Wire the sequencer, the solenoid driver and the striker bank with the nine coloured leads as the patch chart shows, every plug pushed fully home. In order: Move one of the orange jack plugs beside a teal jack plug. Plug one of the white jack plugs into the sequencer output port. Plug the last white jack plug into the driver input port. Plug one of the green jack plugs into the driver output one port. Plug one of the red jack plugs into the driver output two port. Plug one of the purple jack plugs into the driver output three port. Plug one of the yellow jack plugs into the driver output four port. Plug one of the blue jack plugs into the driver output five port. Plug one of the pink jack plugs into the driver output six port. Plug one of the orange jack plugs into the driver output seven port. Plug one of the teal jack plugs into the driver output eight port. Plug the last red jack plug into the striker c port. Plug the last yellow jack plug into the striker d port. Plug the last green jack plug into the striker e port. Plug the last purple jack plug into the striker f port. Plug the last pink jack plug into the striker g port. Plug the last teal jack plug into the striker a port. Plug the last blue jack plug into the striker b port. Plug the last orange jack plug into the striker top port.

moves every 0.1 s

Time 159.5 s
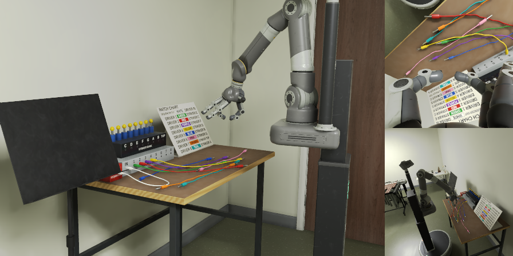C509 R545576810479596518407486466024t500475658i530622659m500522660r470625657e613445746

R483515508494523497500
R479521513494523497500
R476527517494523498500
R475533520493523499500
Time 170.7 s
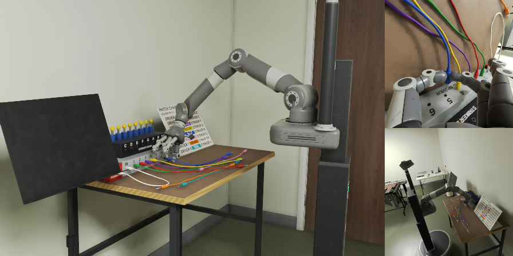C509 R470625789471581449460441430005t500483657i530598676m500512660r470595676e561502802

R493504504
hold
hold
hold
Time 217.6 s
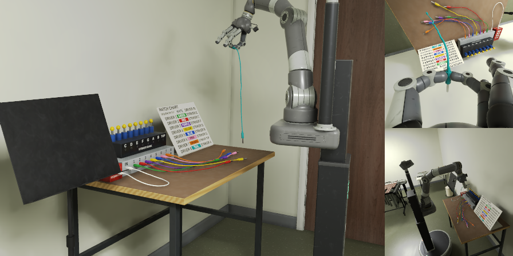C509 R555485866458591499436470429005t500484657i530594677m500512659r470594677e617454779

R509503534504504501500
R509503534504504501500
R509505534505505502500
R508506534505505502500
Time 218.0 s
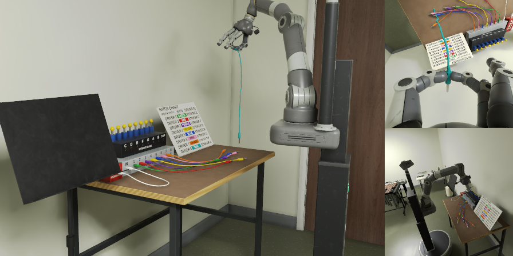C509 R559487881457590507432473432005t500484657i530594677m500512659r470594677e617459788

R509507533504505501500
R509509534504505501500
R508512533505505501500
R507513531506505501500
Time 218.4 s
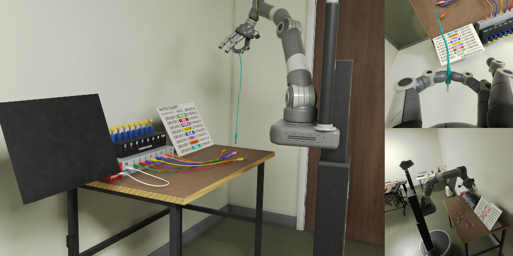C509 R563491896457589516427476436005t500484657i530594677m500512659r470594677e617465796

R507516529506506501500
R507519528505506502500
R507523524504505502500
R505526518504503501500
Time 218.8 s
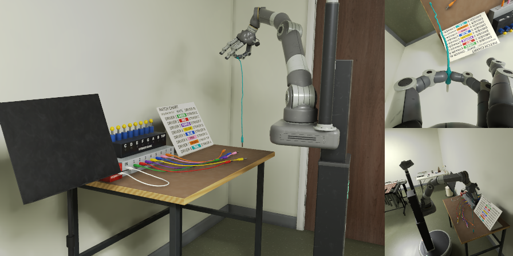C509 R566500909457587525423478440005t500484657i530594677m500512659r470594677e619467799

R497523506503502500500
R488519494
R479515485
R475514480
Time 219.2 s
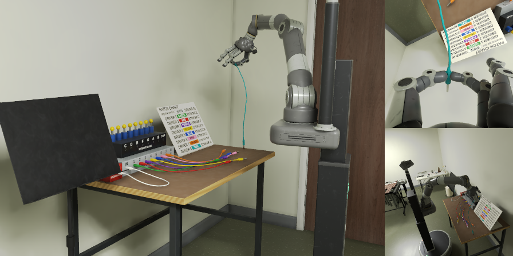C509 R561509908457586527422480441005t500484657i530594677m500512659r470594677e619464795

R473513477
R472514476
R472515475
R472517475499499500500e498493487
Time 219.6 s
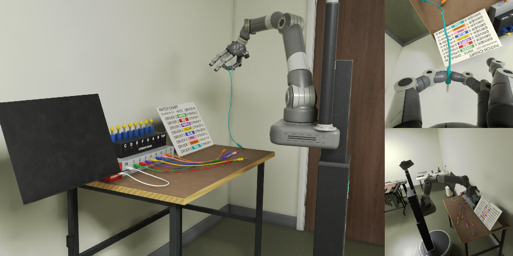C509 R549516898457586528422480441005t500484657i530594677m500512659r470594677e617459787

R471518474498498500500
R471519473497498500500
R470521471497497500500
R470523470496497500500
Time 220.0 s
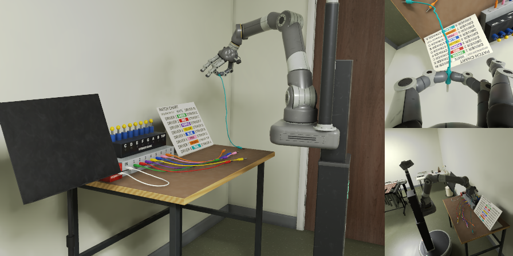C509 R536524886456587523424478439005t500484657i530594677m500512659r470594677e615457783

R469526469495496500500
R471526471495496500500
R481516482
R494504494499499501500
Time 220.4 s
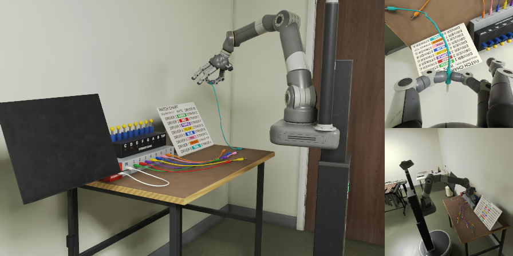C509 R524534874456588516426474437005t500484657i530594677m500512659r470594677e611457783

R501499499
hold
hold
hold
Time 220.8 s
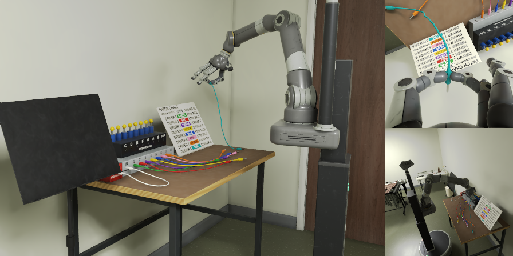C509 R524534874455588516427473437005t500484657i530594677m500512659r470594677e612457783

hold
R486515485497498500500
R472531470495495500500
R467538463494494499500
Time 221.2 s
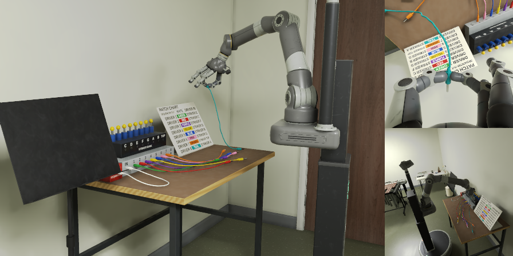C509 R518541867454588510429471436005t500484657i530594677m500512659r470594677e610458784

R470538463494495499500
R473539464494495500500
R474542464493494500500
R476544465493493500500
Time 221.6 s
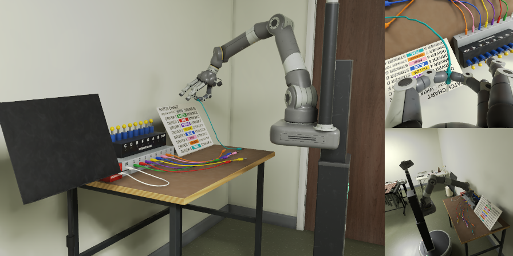C509 R506559851455589498434465433005t500484657i530594677m500512659r470594677e604462789

R479545466493494500500
R482546466493493500500
R484547467493493499500
R486549469492492499500
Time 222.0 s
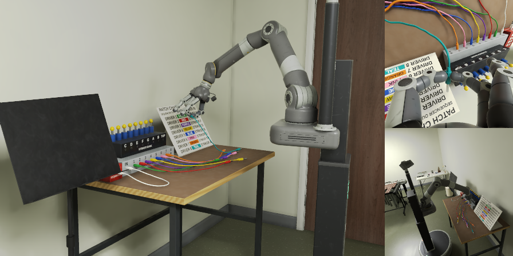C509 R497580835457589484441459431005t500484657i530594677m500512659r470594677e598470798

R489551470491492499500
R492552472491491499500
R494553474491489499500
R495555478489488498500
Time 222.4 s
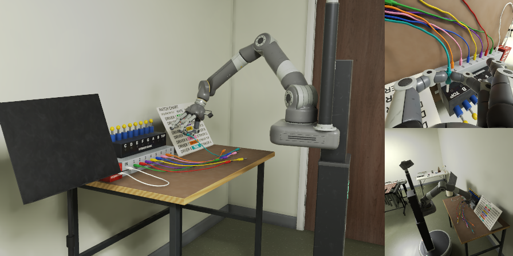C509 R494603822463586465451450429005t500484657i530594677m500512659r470594677e591485810

R494555484488488498500
R491546492492491499500
R488534499496495499500
R488519504
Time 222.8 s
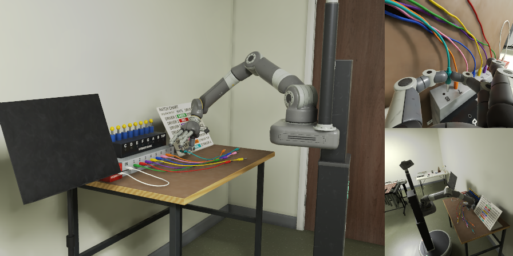C509 R490623818471581450459442430005t500484657i530594677m500512659r470594677e581507819

R489510505
R494504504
R498501501
hold
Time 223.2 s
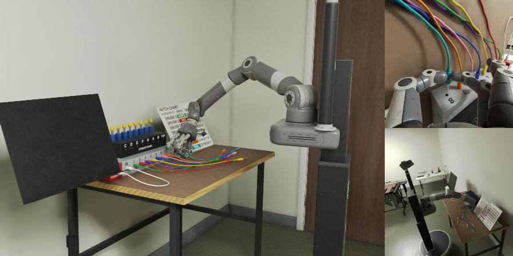C509 R487626819471581450459442430005t500484657i530594677m500512659r470594677e579511819

hold
R497500502
R494501504
R493501505
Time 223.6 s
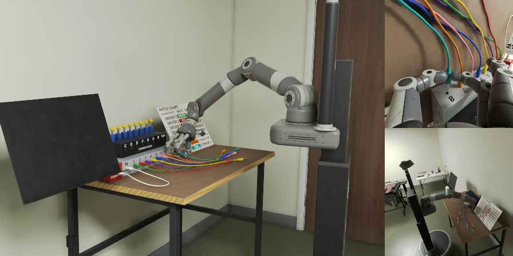C509 R485626821471581450459442430005t500484657i530594677m500512659r470594677e578512819

R492500506
R490500505
R489500505
R489499507
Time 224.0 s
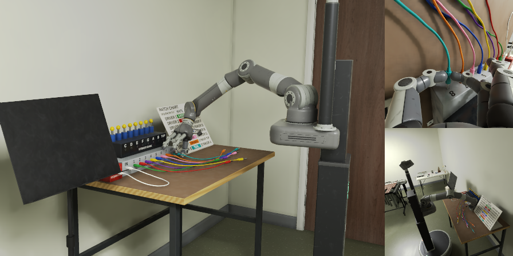C509 R481626823471581450459442430005t500484657i530594677m500512659r470594677e574516818

R489499507
R489500506
R488499507
R489499507
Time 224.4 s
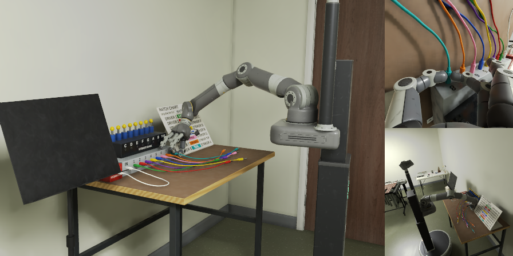C509 R477626825471581450459442430005t500484657i530594677m500512659r470594677e572519817

R491499506
hold
R493499505501500501500
hold
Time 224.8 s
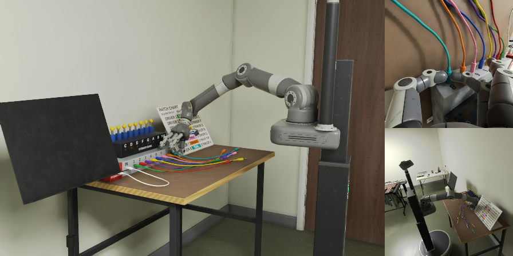C509 R477626825471581450459442430005t500484657i530594677m500512659r470594677e571520817

hold
R498499502t500508495m500486492
R501499500t500501500m500499500
R502499500t500498500m500501500
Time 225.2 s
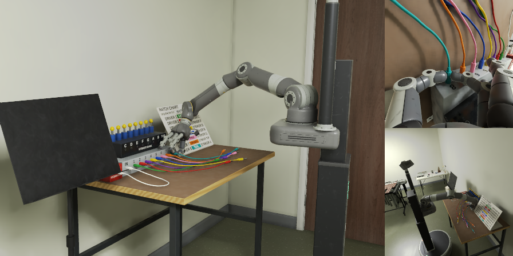C509 R477626825470581450459442429007t500483657i530594677m500513660r470594677e572519818

R501499500t500497500m500502500
Rt500496499m500503499
R501499500t500492501i500509496m500508500r500509496
R504492504t500493500i500517491r500517491
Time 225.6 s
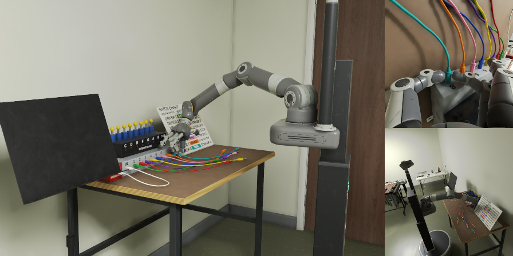C509 R478625825471581450459442429018t500478657i530599675m500519660r470599675e572519818

R509483507t500496500i500517490r500517490
R520470504500504500500t500499500i500516489r500515490
R529460498499509501500i500514489r500513490
R532457493500515501500i500512491r500512491
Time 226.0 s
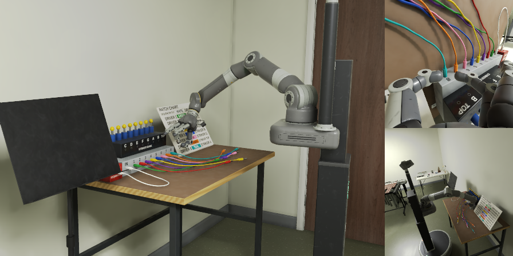C509 R487611826465581453453441434023t500475657i530619662m500522660r470618662e582505818

R530460489500520501500r500508493
R529460486499522501500
R532459484499523501500i500501499r500502498
R533459482500523501500
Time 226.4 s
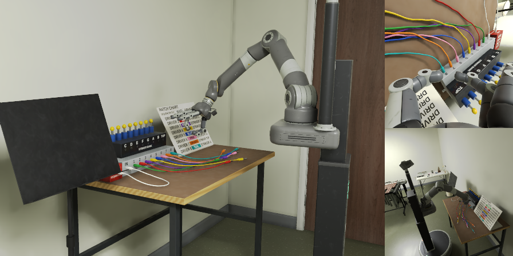C509 R501593820449580469434441454023t500476657i530624658m500522660r470624657e602479808

R533460480500523501500
R531464480500521500500
R529471482500519499500i500502498
R527475483500518498500
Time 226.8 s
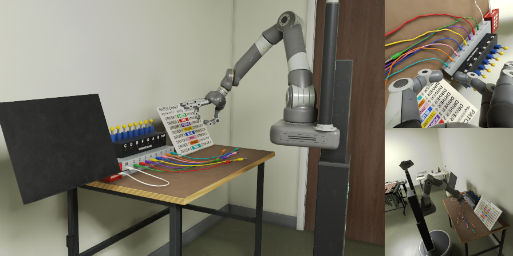C509 R514578813442581488422441477023t500476657i530623659m500522660r470625657e616458786

R525478485501517496500
R524483486501517493500i500503497e499477439
R524486486500517491500e494482438
R524490488500518489500
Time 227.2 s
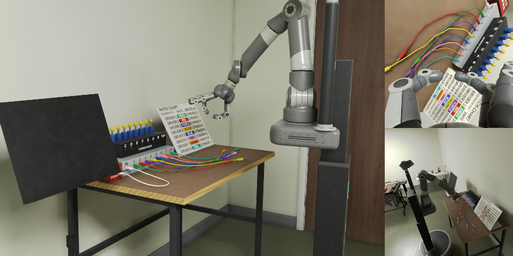C509 R526571807450587504413450499023t500476657i530623659m500522660r470625657e616447758

R523496489499519488500
R523501490497519488500
R522507494496519488500
R519514497496518489500
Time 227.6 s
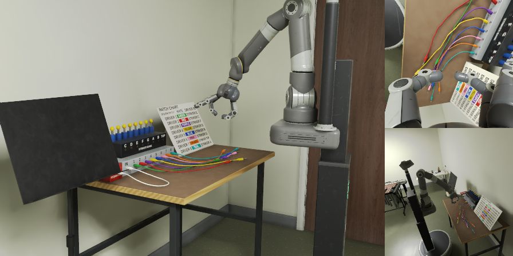C509 R536573803468594513410466528023t500476657i530622659m500522660r470625657e614445742

R516519499496517490500
R515523502495517490500e495504529
R513530504494518490500e489507539
R512537504493520490500
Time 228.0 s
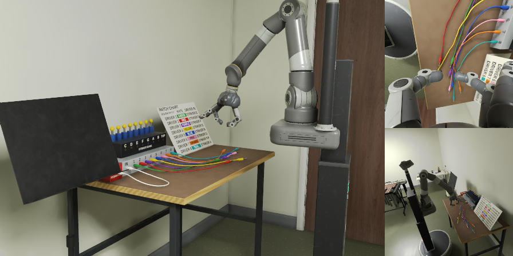C509 R543585804486598511418482554023t500476657i530622659m500522660r470625657e612447754

R510544507493519492500
R510551508494519494500
R507555507497516496500
R504554507499510499500
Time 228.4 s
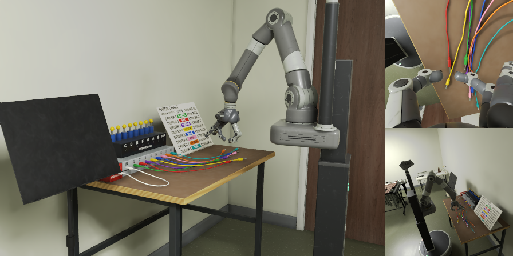C509 R546608807495600505434493575023t500476657i530622659m500522660r470625657e600455776

R503545504500505500500
R502533502
R500520501
hold
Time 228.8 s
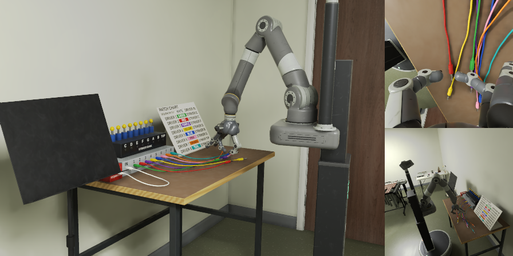C509 R547620808496600505436493576023t500476657i530622659m500522660r470625657e591463785

hold
hold
R500501500
R501508503500496500500
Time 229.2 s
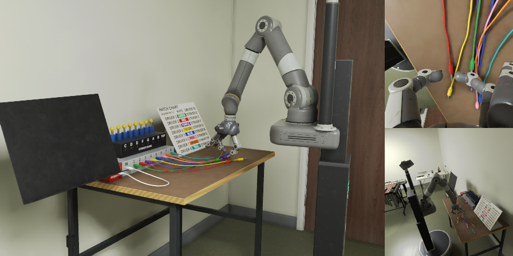C509 R547621808495600505435493576023t500476657i530622659m500522660r470625657e590463785

R501516507500492500500
R501520508500491500500
R501521505500493500500
R501518502500496500500
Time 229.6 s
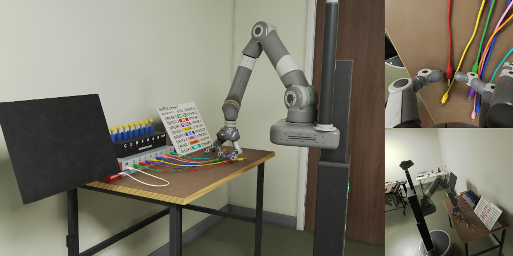C509 R548630811495600504427494568023t500476657i530622659m500522660r470625657e587469791

R501514501501498500500
R504507497
R509502492
R510499491
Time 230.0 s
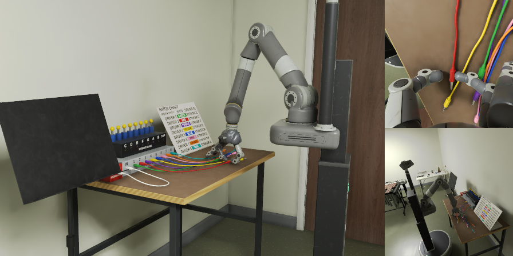C509 R550632809495600505426493567024t500476657i530622659m500522660r470625657e583470791

R508500492
R503502497
R498503502
R497504504
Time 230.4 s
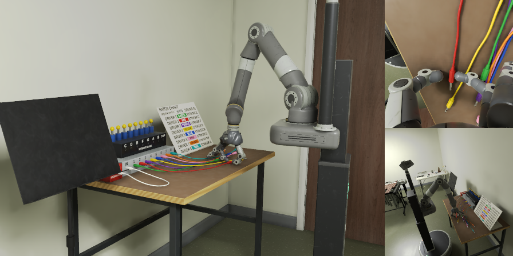C509 R551633808495600505426493567023t500476657i530622659m500522660r470625657e582470790

R498504502t500504500i500502498m500496500
R499503500t500505500m500495500
R500502500m500495500
Rt500503501m500495500
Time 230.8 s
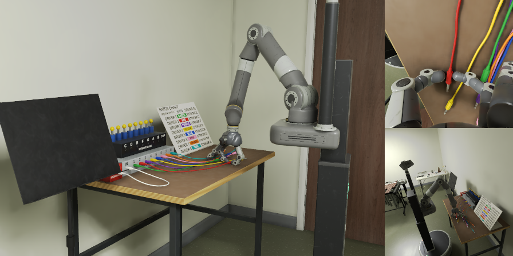C509 R551634809495600505426493567015t500480657i530621660m500518660r470625657e581471790

R500501500t500502501m500495500
Rt500502501m500495500
Rt500503501m500495500
Rt500501499m500495498r500499501
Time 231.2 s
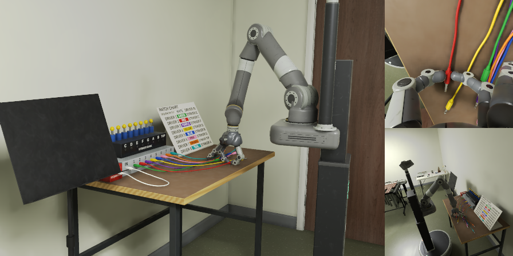C509 R551634809495600505426493567009t500482658i530621660m500514661r470625657e581471790

Rt500508495i500500499m500485491r500495505
Rt500513491i500496503m500476483r500493506
Rt500517490i500493505m500473481r500493506
Ri500494505r500492506
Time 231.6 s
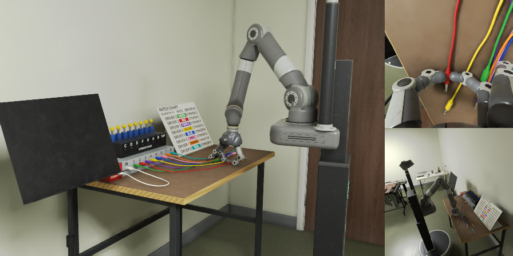C509 R550634809495600505426492567005t500483656i530614666m500511659r470618663e581472790

R500499499i500495504r500492506
R499491498499500500500i500495503r500492506
R497481495t500517491r500492505e519488497
R491466487500499500500i500498501r500492505e522478484
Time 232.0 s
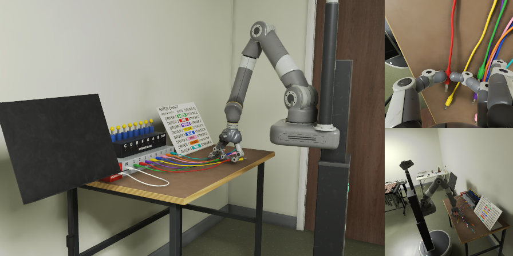C509 R549628807494600505426493567005t500484657i530605672m500512659r470608670e585469789

R485454478502498501500e524471470
R481450472503496503500i500504497m500473482r500493504e525469461
R480452470504493505500e525471457
R478454470505489506500
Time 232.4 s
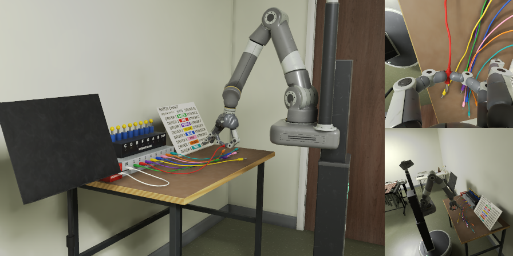C509 R541607795488599510421484560005t500484657i530602674m500512660r470601674e596455773

R476454470505486507500r500497501
R474456470504484508500
R472458470504483508500t500516490r500497501
R470461472504482508500r500496501
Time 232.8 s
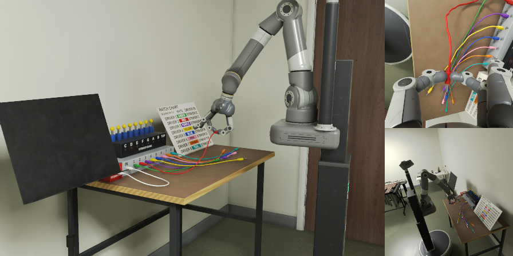C509 R529587782474596513412471537005t500484657i530602674m500512660r470597675e607447753

R468465473503482509500
R463468474502481510500
R458470474501480511500
R453475475501479512500
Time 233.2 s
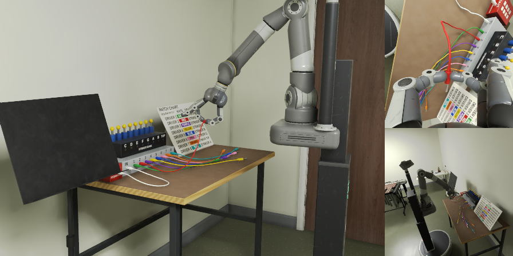C509 R513573770457590507410457510005t500484657i530602674m500512660r470594676e612445740

R451481478500478512500
R449489482499478511500
R448496485498478510500e478512555
R448504486498478508500e468518556
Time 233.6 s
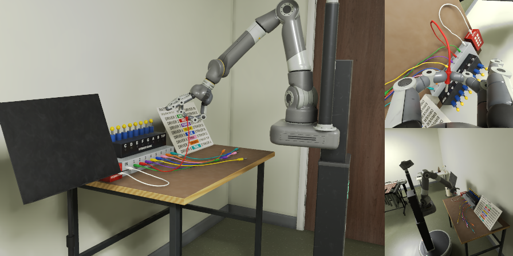C509 R491569762445583490419444482005t500484657i530602674m500512660r470594676e606448755

R448511487498478504500
R448517490499479502500
R449524493499479501500e447534537
R450529494499478501500e444538527
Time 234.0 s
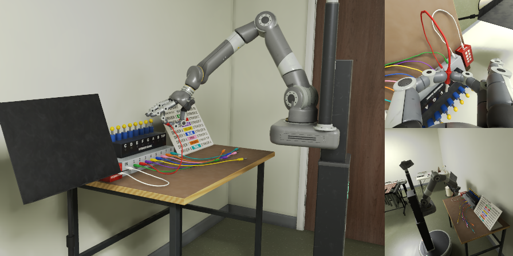C509 R469578757451582471430443457005t500484657i530602674m500512660r470594676e585460775

R451534494499478501500e442543519
R454538497500478501500e442546510
R456540498500478501500e442548501
R458540498500480501500e445552496
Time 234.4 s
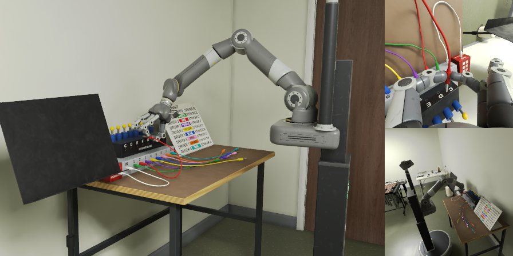C509 R449594755463582455448442437005t500484657i530602674m500512660r470594676e560480779

R461539500500483501500e452556498
R466535502500487501500
R476524504500494501500
R486514504
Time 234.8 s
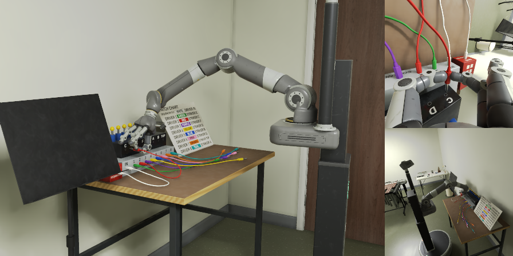C509 R436607756471581450459442429005t500484657i530602674m500512660r470594676e543502779

R494505502
hold
hold
R500499501500500500500
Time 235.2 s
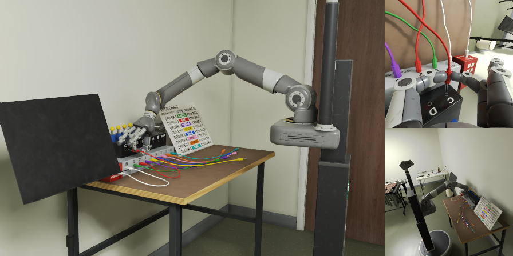C509 R436608756470581450459442430005t500484657i530602674m500512660r470594676e542504779

hold
R500500500
hold
R497500500
R493501502
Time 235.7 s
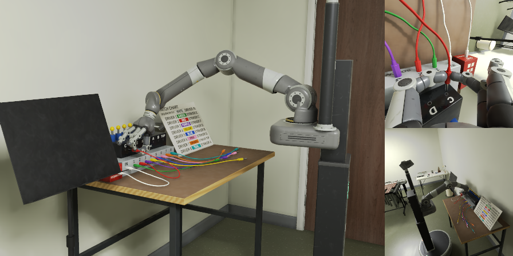C509 R435608756471581450459442430005t500484657i530602674m500512660r470594676e541505779

R491501504
R491500506
R491500507
R491501508
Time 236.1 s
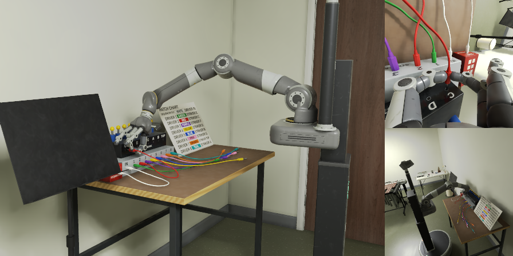C509 R431608758471581450459442430005t500484657i530602674m500512660r470594676e539509778

R490500508
R489500509
R489500508
R489499509
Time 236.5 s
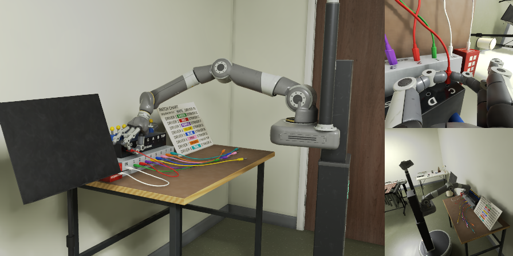C509 R428609760471581449459442430005t500484657i530602674m500512660r470594676e537515777

R489499509
R491500507
hold
hold
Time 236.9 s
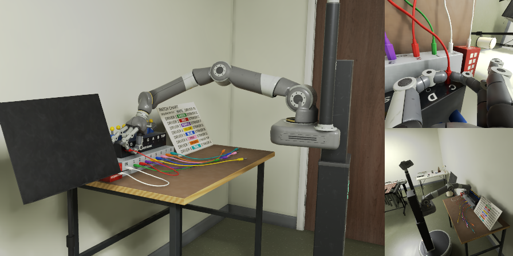C509 R426609761471581449459442430005t500484657i530602674m500512660r470594676e536517777

hold
R498499502t500511494i500504498m500481489
R501498500t500503499i500501499m500495498
R501498500t500499500i500499500m500501500
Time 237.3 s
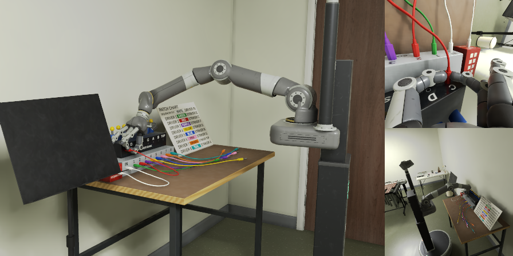C509 R426608761470581450459442430006t500483657i530603673m500512660r470594676e537515777

R501499500t500498499i500499501m500502499
Rt500497499i500496502m500502499
R501498501t500495500i500500501m500506499r500504498
R504492504t500491500i500513492m500509500r500515493
